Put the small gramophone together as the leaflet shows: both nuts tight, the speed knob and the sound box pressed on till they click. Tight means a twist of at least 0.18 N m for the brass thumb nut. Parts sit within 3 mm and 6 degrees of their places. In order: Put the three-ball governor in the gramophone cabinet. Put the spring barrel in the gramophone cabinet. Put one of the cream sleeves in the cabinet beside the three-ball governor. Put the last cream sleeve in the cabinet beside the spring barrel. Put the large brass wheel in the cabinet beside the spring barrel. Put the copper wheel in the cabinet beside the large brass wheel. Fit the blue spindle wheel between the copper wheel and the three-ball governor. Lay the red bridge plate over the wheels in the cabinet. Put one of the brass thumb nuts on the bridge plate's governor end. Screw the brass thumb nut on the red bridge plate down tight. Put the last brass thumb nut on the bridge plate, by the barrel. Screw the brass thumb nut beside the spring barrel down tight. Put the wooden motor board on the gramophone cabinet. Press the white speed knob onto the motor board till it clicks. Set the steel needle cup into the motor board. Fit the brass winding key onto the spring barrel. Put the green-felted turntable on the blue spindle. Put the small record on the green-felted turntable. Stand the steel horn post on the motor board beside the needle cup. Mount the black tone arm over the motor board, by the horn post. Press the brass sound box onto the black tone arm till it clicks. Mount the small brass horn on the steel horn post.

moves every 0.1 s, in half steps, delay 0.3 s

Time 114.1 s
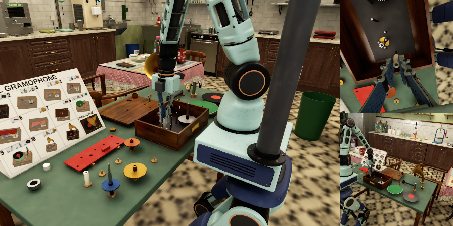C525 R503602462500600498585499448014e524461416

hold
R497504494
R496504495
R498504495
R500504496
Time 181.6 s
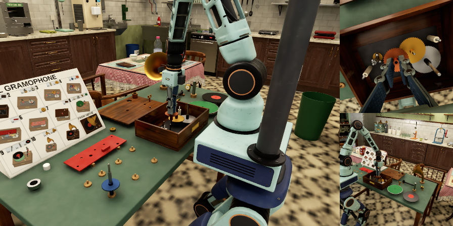C525 R510603487501600500553499585014e525465436

R500510500
R500510500
R499510502
R499510502
R502508501
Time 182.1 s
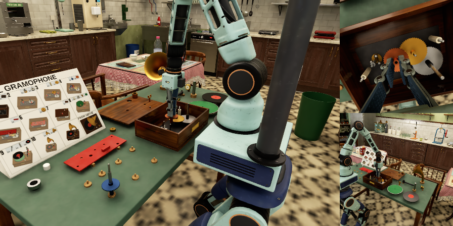C525 R510606487501600500553499585014e523466438

R502508501
R500510500
R500510500
R501508498
R501506498
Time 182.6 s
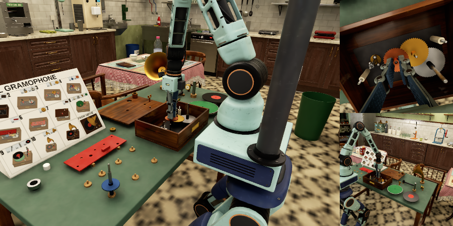C525 R510609487501600500553500585014e522467440

R500506500
R500506500
R500506500
R500504500
R500504500
